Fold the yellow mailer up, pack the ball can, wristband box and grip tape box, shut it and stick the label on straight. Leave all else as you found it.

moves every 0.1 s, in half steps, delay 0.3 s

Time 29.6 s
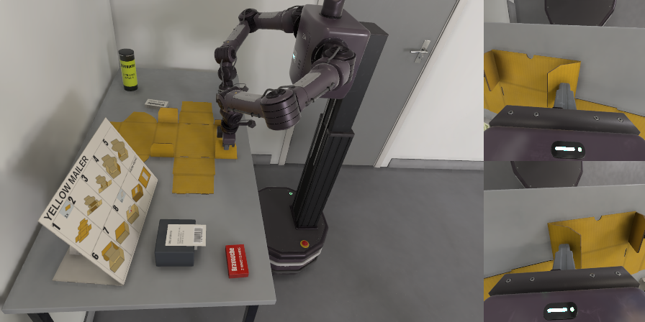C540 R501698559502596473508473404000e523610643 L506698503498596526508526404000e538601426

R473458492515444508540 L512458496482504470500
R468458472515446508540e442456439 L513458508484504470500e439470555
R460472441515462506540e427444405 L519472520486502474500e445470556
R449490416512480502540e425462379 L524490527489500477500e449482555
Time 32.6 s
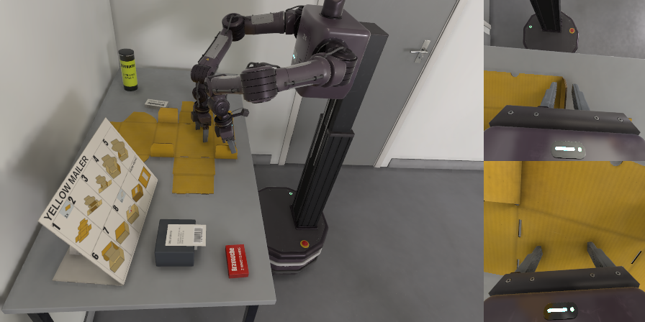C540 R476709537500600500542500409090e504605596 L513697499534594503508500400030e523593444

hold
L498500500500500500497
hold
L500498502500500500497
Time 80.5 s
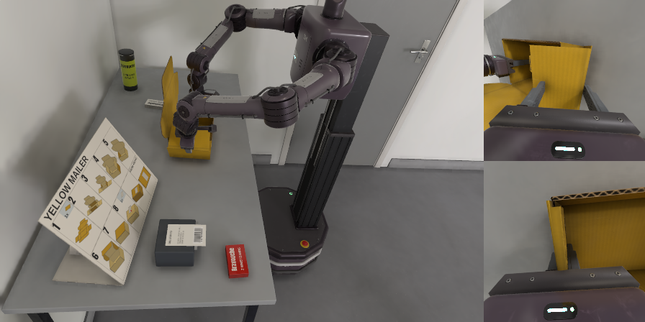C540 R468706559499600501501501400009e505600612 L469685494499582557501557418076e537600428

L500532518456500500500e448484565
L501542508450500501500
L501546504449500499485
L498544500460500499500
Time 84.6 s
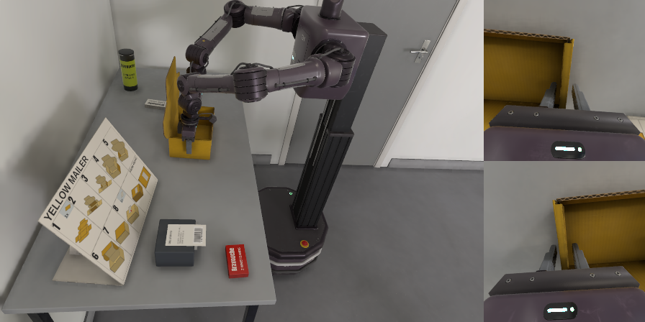C540 R467696559500600500501500400030e505594615 L468696496500600500501500400031e519595451

R500464500500468498500e501468492 L500464500500532500500
hold
hold
hold
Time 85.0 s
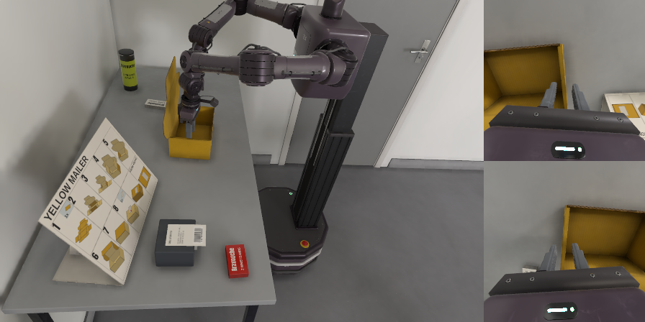C540 R468678559500600500522500403030e506583617 L469678496500600500480500402031e520582449

hold
hold
R506500501 L504498501
R506498501
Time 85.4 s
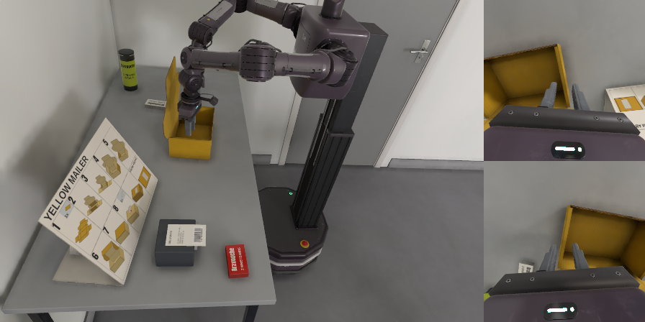C540 R468676559501600500527499404030e506581617 L469677496500600500475500403031e521580449

hold
hold
hold
R487490538513474510540 L529506462504528497540
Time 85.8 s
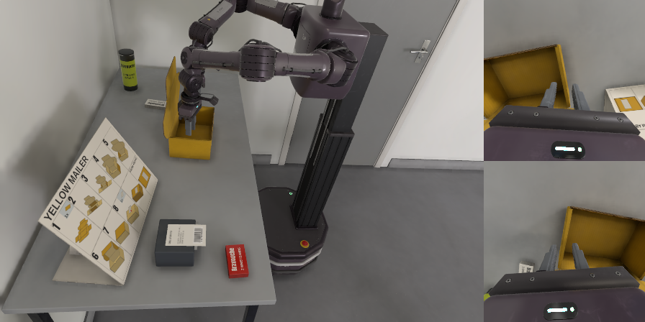C540 R468676559501600500527500404030e507581617 L469676496500600500475500403031e521580449

R474478574525446521540 L556514424507556495540
R469472583529438520540 L567516408508566497540
R468476581531440518540e514462512 L569514410508568499540
R462480582534440516540 L567514412508568499540
R458484578536440511540 L565516413506566501540
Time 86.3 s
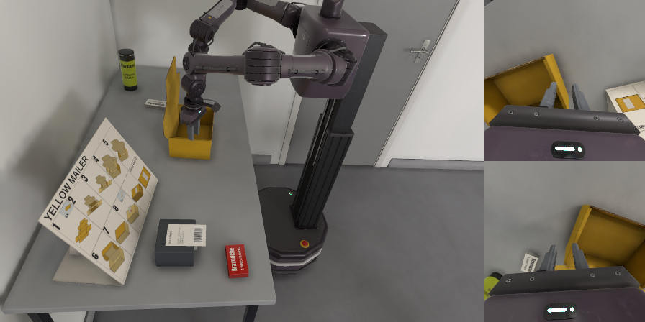C540 R465674567492599508545511412030e508577619 L475678488502600503455503411031e526580441

R456488576537440507540 L567518412504566503540e573514440
R453490575539442507500e505496507 L571518412504568503540e583530439
R453490573541444507500e502510512 L573518410504568503526
R455492573545446502500e503522520 L573520410503566506500e591528456
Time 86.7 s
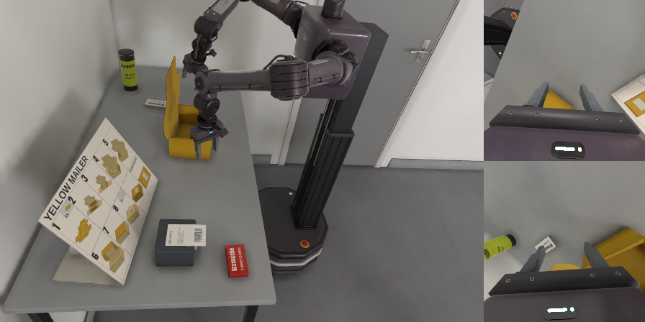C540 R456669585473593524577536447085e511570622 L489681468504600507417507445069e541579425

R455492573548448500500e501534524 L573520412501564508500e598532463
R453490571550450499500e503538526 L573518414501564508500e601532470
R455490569552452499500e505536526 L573516414499564508500
R454488567554456499500e505538524 L575516413499564508500
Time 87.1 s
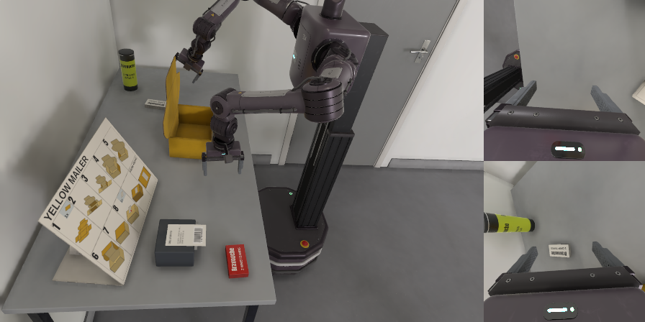C540 R445667601456582537588548498110e512571626 L505686448504600508400505493110e562585412

R456486566556460497500e505534520 L576516415497562510500
R456484564560464496500e504534516 L575514413495562511500e600520505
R460482564564468496500e502534512 L577512413495564511500
R467484559560474494500e501524508 L577510413493564509500
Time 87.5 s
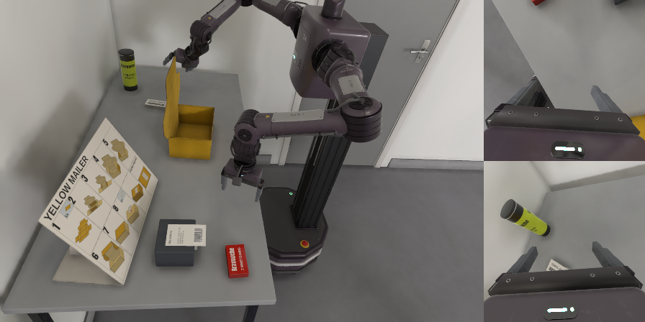C540 R434665616441566548580537547110e514578632 L521690428502600507409499541110e587592408

R481490537536486495500e502512502 L574510416491562511500
R494496513512496498500 L578510415489562511500
L582510417487564512500
L577508423485560510500
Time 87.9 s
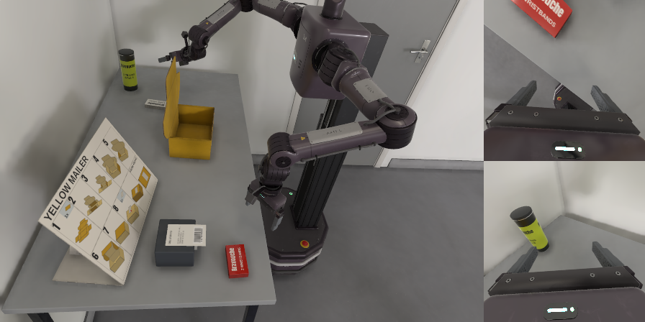C540 R425661629431543558566504575110e515584636 L538693409496600505438494578110e609596411

L546504454489536506500
L515500488496512503500
L500498502
hold
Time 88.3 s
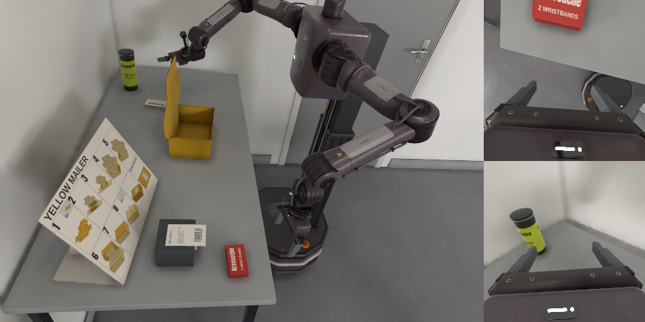C540 R424661631430541559564499576110e515585636 L556696391489599499481498598110e625594418

hold
hold
R504496503 L503498504
L501496504
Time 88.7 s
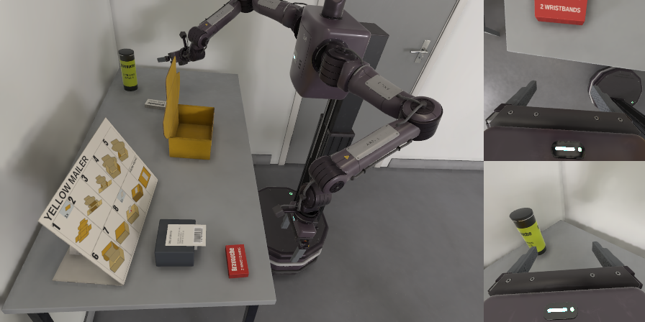C540 R424661631430541559564499576110e515585636 L557696389488599499486500599110e626594419

hold
R502500502
hold
hold
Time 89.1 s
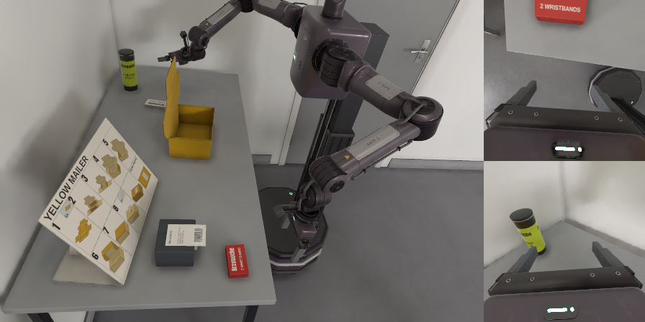C540 R424661631430541559564500576110e515585636 L557696389488599498486500599110e626593419

B503500500
B510502500
B521504500
B532506500
B540507500
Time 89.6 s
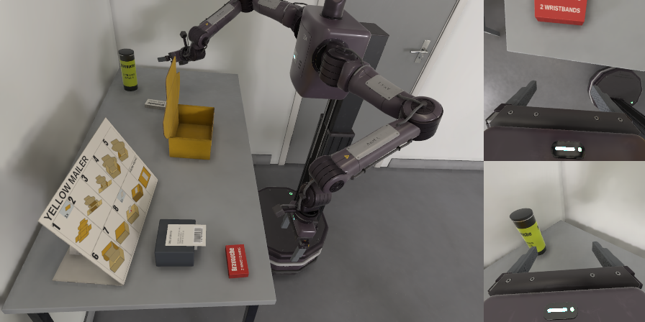C540 R424661631430541559564500576110e514585636 L557695389488599498486500599110e626593419

B544508500
B546508500
B544508500
B540507500
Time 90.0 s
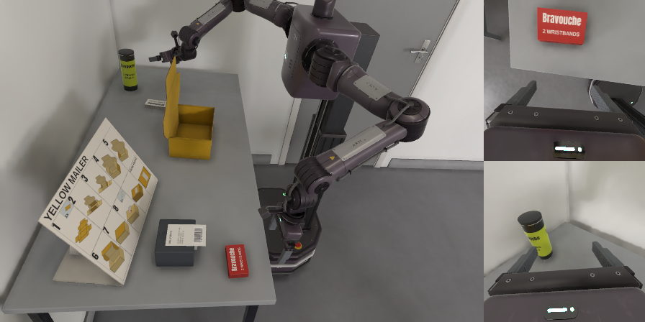C540 R411661627430541559564500577110e502585632 L544695385488599498486500599110e613594415

B533506500
B524504500
B513502500
hold
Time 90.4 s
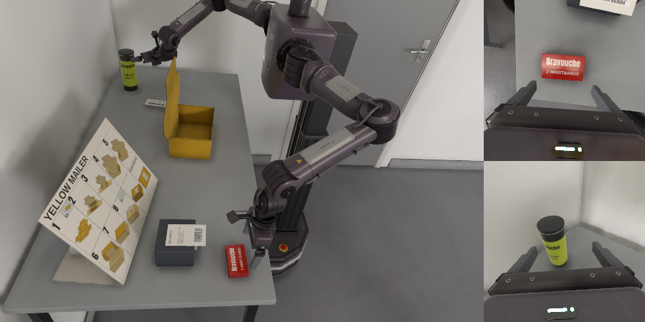C540 R392661622430541559565499576110e483585628 L525696380488599499486500599110e594593410

hold
hold
hold
hold
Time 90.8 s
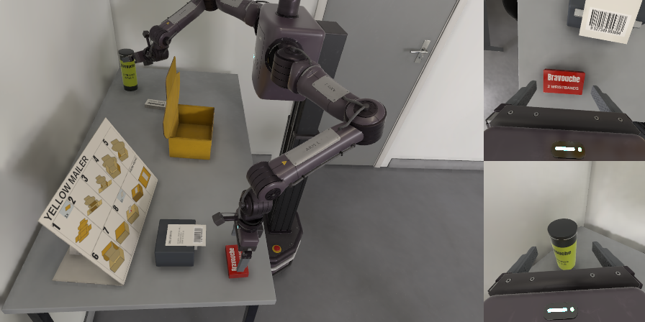C540 R385661620430541559565500576110e476585626 L518696378488599499486500599110e588593409

hold
hold
hold
R504556503e491540495
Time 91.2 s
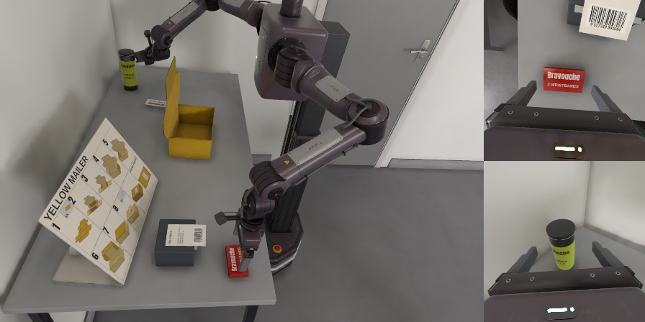C540 R386661621430541559564500576110e476585626 L519695379488599499486500599110e587593408

R504606503
R505580505500500500500
R502524502
hold
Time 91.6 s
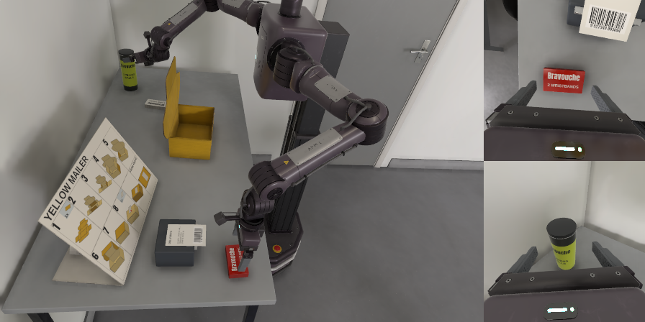C540 R385665620430541559565500576110e476588625 L519695379488599499486500599110e587593408

L504498501
R499500504
R474514520e497516494
R452524535e495526491
